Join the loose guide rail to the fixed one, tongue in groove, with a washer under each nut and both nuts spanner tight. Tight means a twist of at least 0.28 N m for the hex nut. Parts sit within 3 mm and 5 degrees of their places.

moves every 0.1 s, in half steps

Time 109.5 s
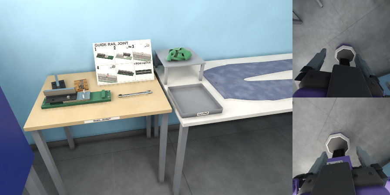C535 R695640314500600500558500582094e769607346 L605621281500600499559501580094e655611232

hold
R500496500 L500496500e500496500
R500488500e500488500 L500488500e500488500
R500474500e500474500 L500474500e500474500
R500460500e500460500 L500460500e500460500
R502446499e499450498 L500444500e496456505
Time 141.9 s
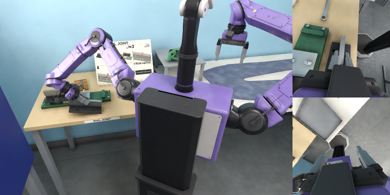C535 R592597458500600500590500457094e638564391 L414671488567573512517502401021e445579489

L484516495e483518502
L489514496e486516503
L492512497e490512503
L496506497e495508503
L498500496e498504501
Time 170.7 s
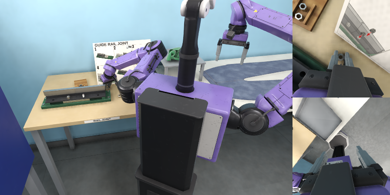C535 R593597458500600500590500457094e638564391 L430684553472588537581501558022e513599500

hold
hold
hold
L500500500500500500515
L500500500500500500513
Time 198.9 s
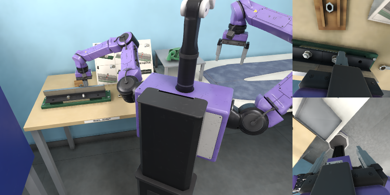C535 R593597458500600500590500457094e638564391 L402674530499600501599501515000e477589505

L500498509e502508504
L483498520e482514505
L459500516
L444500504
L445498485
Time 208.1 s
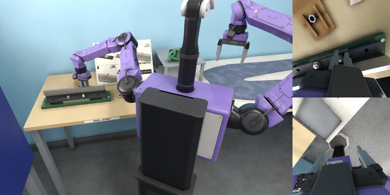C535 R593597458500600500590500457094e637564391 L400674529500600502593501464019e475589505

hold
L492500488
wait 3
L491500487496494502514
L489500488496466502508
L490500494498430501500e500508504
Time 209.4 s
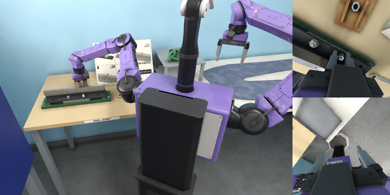C535 R593597458500600500590500457094e638564391 L398674527499600500587501549027e474591506

L496500497500468500488
L502500499500522500500
R498500501 L504500500500568500500e504498498
L507498501500604500500
L510498502500624500500e509498500
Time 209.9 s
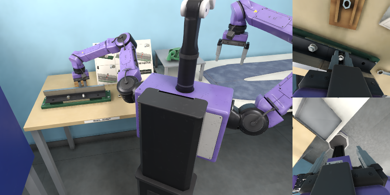C535 R593597458500600500590500457094e638564391 L398674527499600500597501525020e474590506

R500498500 L509498500500624500500e506496499
L508500498500612500500e506496499
L505500497500576500500e502496499
L502500499
hold
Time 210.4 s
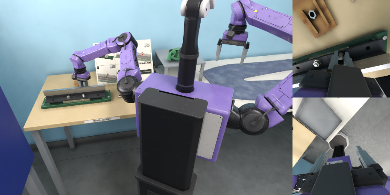C535 R593597458500600500590500457094e638564391 L399674527499600500593501464021e475590505

hold
hold
L500500500500500500515
L500500500500500500506
hold
hold
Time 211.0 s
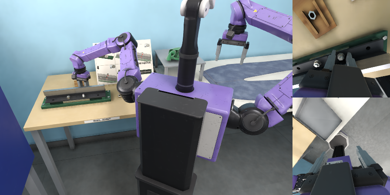C535 R593597458500600500590500457094e638564391 L399674527499600500593501464035e475590505

hold
hold
hold
hold
L497488504500498500504
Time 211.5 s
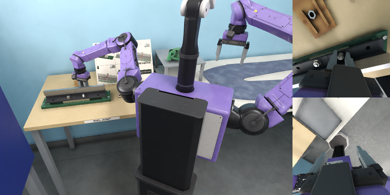C535 R593597458500600500590500457094e638564391 L399674527499600500593501464027e475590505

L496466505500492500500
L491456513500472500500
L487464527500446500500e487498497
L481482539500424500500e479512504
L479496542500412500500e474520506
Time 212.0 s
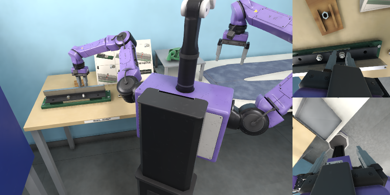C535 R593597458500600500590500457094e638564391 L397668531499600500599501490031e473589505

L478500545500408500500e471520506
L480502544502408499500e471522504
L481500541500408500500
L480500539501408502500
L478498540501408502500
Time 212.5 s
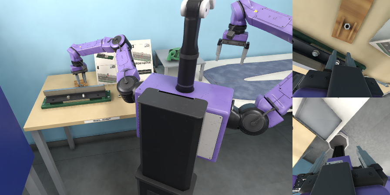C535 R593597458500600500590500457094e638564391 L393668540500600499584501555031e466593505

L476500541503408501500e462524501
L475500540502406499500e459526498
L474500538500408500500e456530498
L475498540500408500500e454530494
L476500541501408502500
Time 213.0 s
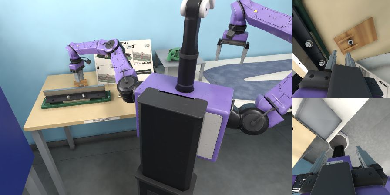C535 R593597458500600500590500457094e638564391 L388668549500600499529501596031e457599505

L479504542503408501500
L478514540503410501500
L480530531500426500500
L486552521500452500500
L494554510
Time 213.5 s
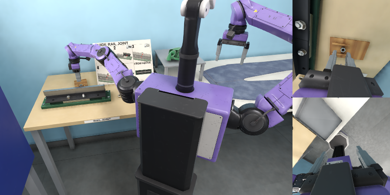C535 R593597458500600500590500457094e638564391 L383672557500600498471502596031e446608502

hold
L501514502
hold
hold
hold
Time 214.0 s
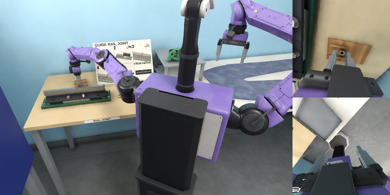C535 R593597458500600500590500457094e638564391 L383677557500600499468501595031e445611502

L505506506
L512510510
L512512510
L505514506
L501520502
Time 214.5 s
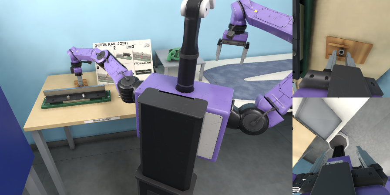C535 R593597458500600500590500457094e638564391 L385679559500600499468501595031e445612503

L498528501
L498528501
L500522500
hold
L502504499
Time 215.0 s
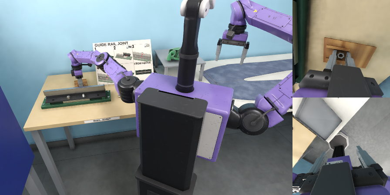C535 R593597458500600500590500457094e638564391 L385684559500600499468501595031e444615502

hold
hold
hold
L500500500500500500470
hold
hold
